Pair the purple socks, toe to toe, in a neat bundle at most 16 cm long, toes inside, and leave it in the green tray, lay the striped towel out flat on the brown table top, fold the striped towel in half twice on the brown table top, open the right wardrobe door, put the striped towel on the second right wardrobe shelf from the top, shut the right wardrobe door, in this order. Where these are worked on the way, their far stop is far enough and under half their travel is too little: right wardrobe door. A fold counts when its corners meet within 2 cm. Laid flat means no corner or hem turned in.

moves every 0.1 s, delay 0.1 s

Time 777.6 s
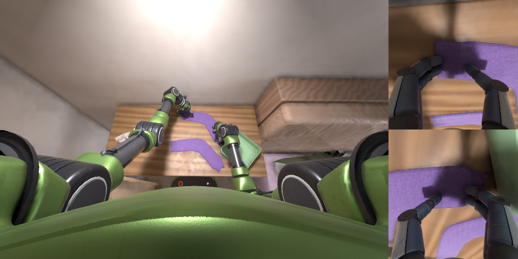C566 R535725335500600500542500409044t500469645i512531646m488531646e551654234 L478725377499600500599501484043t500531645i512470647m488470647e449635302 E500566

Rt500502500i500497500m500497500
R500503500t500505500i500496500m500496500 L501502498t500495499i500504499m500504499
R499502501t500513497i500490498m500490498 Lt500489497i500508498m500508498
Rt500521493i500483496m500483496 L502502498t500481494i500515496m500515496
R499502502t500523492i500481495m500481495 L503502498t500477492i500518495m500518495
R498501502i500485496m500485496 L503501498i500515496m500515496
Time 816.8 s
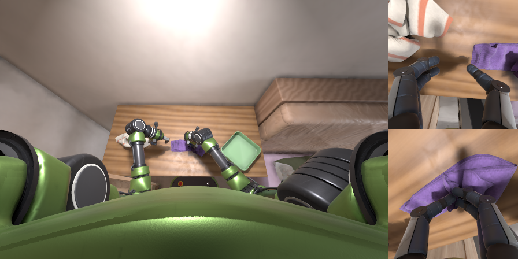C566 R491720318500600500590500456000t500496640i512507644m488507644e554655239 L441708318499600500600501500051t500535646i512466646m488467646e442654233 E500566

R502493498
hold
R501497499
hold
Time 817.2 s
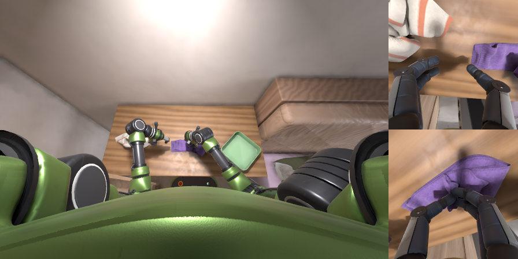C566 R491718318500600500590500456000t500496640i512507644m488507644e554655238 L441708318499600500600501500051t500535646i512466646m488467646e442654233 E500566

hold
hold
R501499498500500501500
R503498498501500502500
R505497496502500504500
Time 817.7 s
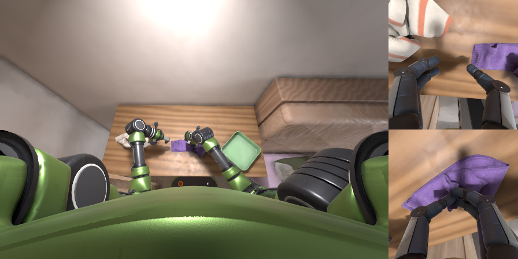C566 R492718318500600500590500456000t500496640i512507644m488507644e555655238 L441708318499600500600501500051t500535646i512466646m488467646e442654233 E500566

R506497495502500505500
R508497494503500506500
R509497495503499506500
R511498495504500507500
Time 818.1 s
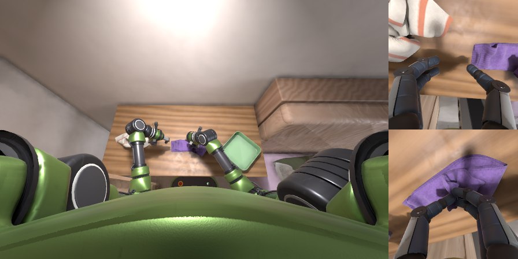C566 R493717317494600503590506456000t500496640i512507644m488507644e556654235 L441708318499600500600501500051t500535646i512466646m488467646e442654233 E500566

R510498495504500507500
R510499495504500507500
R509500494503500507500
R510502494503500507500
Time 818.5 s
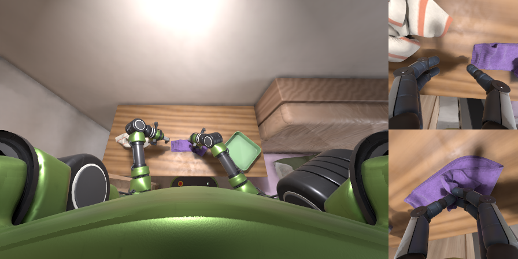C566 R496717316487599506589515457000t500496640i512507644m488507644e558653229 L441708318499600500600501500051t500535646i512466646m488467646e442654233 E500566

R509503494503500507500
R509505494504500507500
R509507494504500507500
R509508495504500507500
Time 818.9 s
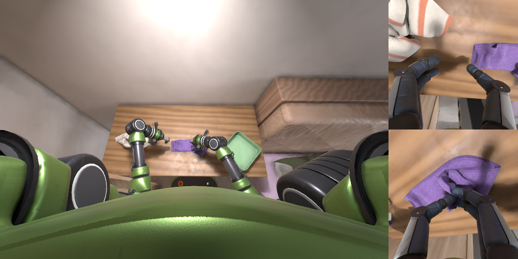C566 R499718314479597510588523458000t500496640i512507644m488507644e559652224 L441708318499600500600501500051t500535646i512466646m488467646e442654233 E500566

R509508495503500506500
R507507496503500505500
R506506497
R503504498501500502500
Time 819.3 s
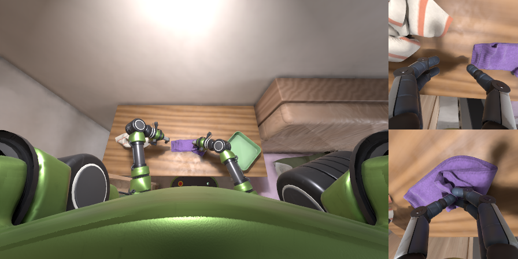C566 R501720313473595513586530459000t500496640i512507644m488507644e559651220 L441708318499600500600501500051t500535646i512466646m488467646e442654233 E500566

hold
R501500499
hold
hold
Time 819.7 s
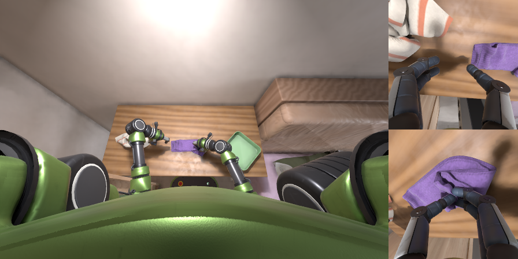C566 R502721313472595513586531459000t500496640i512507644m488507644e559651219 L441708318499600500600501500051t500535646i512466646m488467646e442654233 E500566

R500500499
Rt500512494
Rt500507497i500493497m500493497
Rt500495503i500503501m500503501
Rt500485505i500511503m500511503
Rt500483505i500513503m500512503
Rm500510502
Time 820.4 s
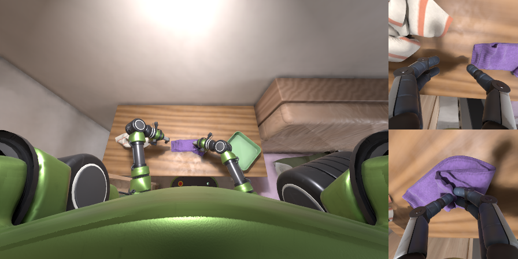C566 R502721313472595513586531459007t500488644i512512645m488512645e559651219 L441708318499600500600501500051t500535646i512466646m488467646e442654233 E500566

Rt500495501i500505501m500505501
Rm500502500
Rt500499500i500503500m500502500
Rm500502500
Ri500504500
Rt500499500
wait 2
